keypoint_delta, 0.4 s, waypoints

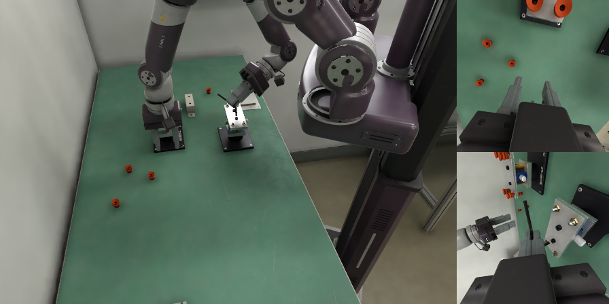R 10 586 854, -71 50 -50, 41 87 29, 4. L -171 606 685, 0 100 0, 98 0 19, 40. Base. Camera 1554, 0 68 73, 100 1 0

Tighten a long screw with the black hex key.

R499483508507506495502498496 L497502499499499504501499496 B500500500
